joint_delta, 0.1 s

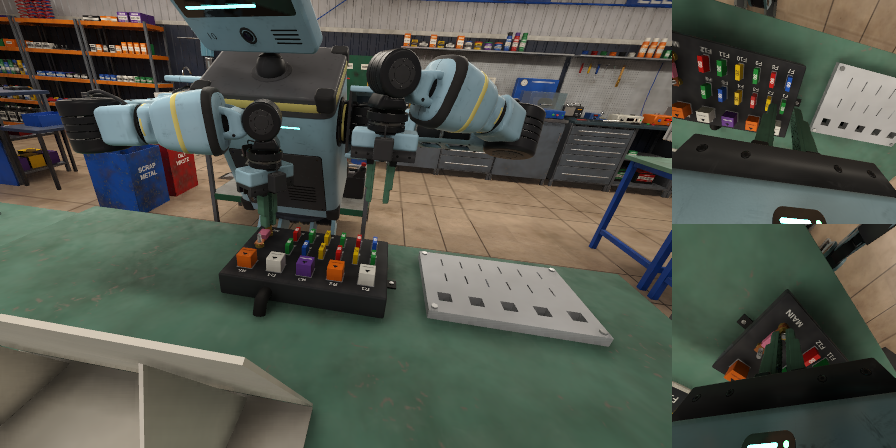R joints 119 3 -85 109 -88 95 -134, 346 63 82, 0 0 -100, -87 50 0, 7. L joints 126 68 -73 132 -72 106 -113, 360 291 171, 0 0 -100, 0 100 0, 21. Torso joints 379. Base. Camera 905 290 371, -89 -12 -44, -16 98 6

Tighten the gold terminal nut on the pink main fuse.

R500500500500500500500514 L500500500500500500500499 B500500500
